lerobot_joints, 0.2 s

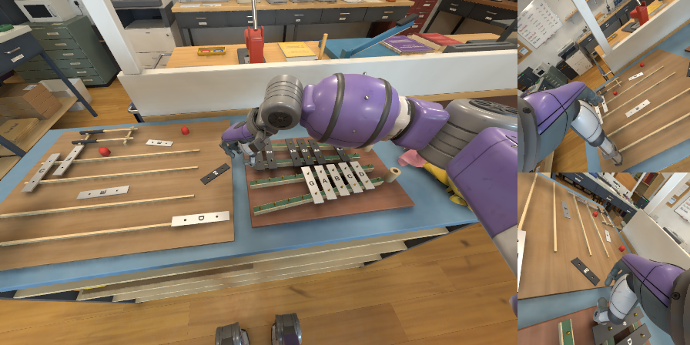R joints 104 37 -82 111 63 -60 27, 498 -3 52, -1 -1 -100, 65 76 -1, 16, tips 17 25 107, 17 69 108, 7 43 74, -10 40 66. L joints 126 107 -63 119 96 -85 14, 352 444 263, 0 0 -100, -100 0 0, 96, tips 15 12 123, 21 -106 124, 4 -106 125, -13 -107 122. Torso joints 399. Base. Head -8 52. Camera 171 -11 411, 61 -9 -79, -14 -99 0
{"right_j1.pos": 103.8, "right_j2.pos": 37.0, "right_j3.pos": -81.7, "right_j4.pos": 111.0, "right_j5.pos": 63.0, "right_j6.pos": -60.2, "right_j7.pos": 26.9, "right_grip.pos": 16, "right_thumb_x.pos": 17.0, "right_thumb_y.pos": 25.1, "right_thumb_z.pos": 106.7, "right_index_x.pos": 16.9, "right_index_y.pos": 68.6, "right_index_z.pos": 108.2, "right_middle_x.pos": 6.7, "right_middle_y.pos": 43.2, "right_middle_z.pos": 73.8, "right_ring_x.pos": -9.8, "right_ring_y.pos": 40.3, "right_ring_z.pos": 65.9, "left_j1.pos": 126.2, "left_j2.pos": 106.8, "left_j3.pos": -63.2, "left_j4.pos": 118.9, "left_j5.pos": 96.3, "left_j6.pos": -84.6, "left_j7.pos": 13.8, "left_grip.pos": 100, "left_thumb_x.pos": 15.0, "left_thumb_y.pos": 12.0, "left_thumb_z.pos": 123.1, "left_index_x.pos": 21.1, "left_index_y.pos": -105.7, "left_index_z.pos": 124.2, "left_middle_x.pos": 4.0, "left_middle_y.pos": -106.2, "left_middle_z.pos": 125.3, "left_ring_x.pos": -12.5, "left_ring_y.pos": -106.9, "left_ring_z.pos": 121.5, "t1.pos": 398.5, "forward.pos": 0.0, "left.pos": 0.0, "turn_left.pos": 0.0, "pan.pos": -8.1, "tilt.pos": 52.0}

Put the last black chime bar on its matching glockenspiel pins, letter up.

{"right_j1.pos": 102.9, "right_j2.pos": 26.2, "right_j3.pos": -83.3, "right_j4.pos": 109.3, "right_j5.pos": 50.3, "right_j6.pos": -67.6, "right_j7.pos": 47.1, "right_grip.pos": 17, "right_thumb_x.pos": 16.4, "right_thumb_y.pos": 25.5, "right_thumb_z.pos": 106.7, "right_index_x.pos": 16.6, "right_index_y.pos": 67.7, "right_index_z.pos": 108.2, "right_middle_x.pos": 6.7, "right_middle_y.pos": 43.1, "right_middle_z.pos": 73.8, "right_ring_x.pos": -9.8, "right_ring_y.pos": 40.3, "right_ring_z.pos": 65.3, "left_j1.pos": 126.1, "left_j2.pos": 106.9, "left_j3.pos": -63.5, "left_j4.pos": 119.1, "left_j5.pos": 96.3, "left_j6.pos": -84.3, "left_j7.pos": 13.8, "left_grip.pos": 100, "left_thumb_x.pos": 15.0, "left_thumb_y.pos": 12.0, "left_thumb_z.pos": 123.1, "left_index_x.pos": 21.1, "left_index_y.pos": -105.7, "left_index_z.pos": 124.2, "left_middle_x.pos": 4.0, "left_middle_y.pos": -106.2, "left_middle_z.pos": 125.3, "left_ring_x.pos": -12.5, "left_ring_y.pos": -106.9, "left_ring_z.pos": 121.5, "t1.pos": 399.7, "forward.pos": -0.1, "left.pos": 0.2, "turn_left.pos": 0.0, "pan.pos": -8.1, "tilt.pos": 52.0}
